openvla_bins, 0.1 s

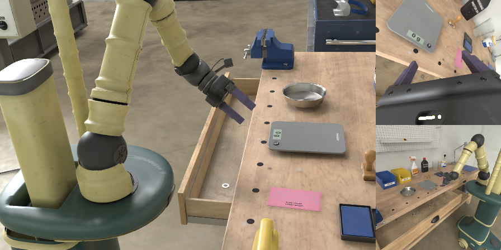R 165 -36 1299, 75 65 -10, 15 -32 -94, 110. Camera 894, -8 -87 -49

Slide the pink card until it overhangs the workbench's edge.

136 133 112 118 124 130 255
